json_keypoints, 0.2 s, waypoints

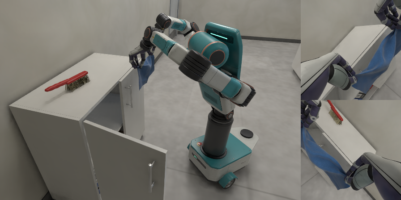R 325 -406 896, -10 6 -99, 82 -56 -11, 0, tips 18 37 123, 21 51 119, 4 50 120, -12 51 118, -26 54 107. L 481 -250 897, 0 0 -100, -53 85 0, 0, tips 17 -37 123, 21 -52 120, 4 -51 120, -12 -52 117, -26 -54 106. Camera 910 729 1350, -39 -75 -54, -89 46 0
{"right": {"points": [336.8, -412.7, 1015.4, 317.1, -400.1, 897.3, 333.6, -411.2, 895.0], "thumb": [18.4, 37.0, 122.8], "index": [20.7, 50.6, 119.3], "middle": [4.4, 50.2, 119.7], "ring": [-12.2, 51.5, 117.6], "little": [-26.0, 53.9, 106.8]}, "left": {"points": [480.7, -249.6, 1017.4, 475.9, -241.3, 897.3, 486.5, -258.3, 897.4], "thumb": [17.5, -37.1, 123.0], "index": [20.7, -51.5, 119.6], "middle": [4.1, -51.2, 119.5], "ring": [-12.4, -51.7, 117.1], "little": [-26.0, -53.5, 106.4]}}

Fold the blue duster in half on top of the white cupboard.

{"right": {"points": [357.7, -434.3, 1018.0, 341.2, -423.4, 899.2, 357.8, -434.5, 897.6], "thumb": [18.6, 39.2, 121.7], "index": [20.2, 48.4, 118.6], "middle": [4.2, 49.5, 119.2], "little": [-26.0, 53.8, 107.0]}, "left": {"points": [503.6, -271.7, 1019.6, 499.6, -265.2, 899.4, 510.2, -282.1, 899.8], "thumb": [17.8, -39.6, 122.3], "index": [20.5, -48.3, 118.3], "middle": [4.5, -50.8, 119.4], "ring": [-12.4, -51.6, 117.0], "little": [-26.1, -54.2, 106.9]}}
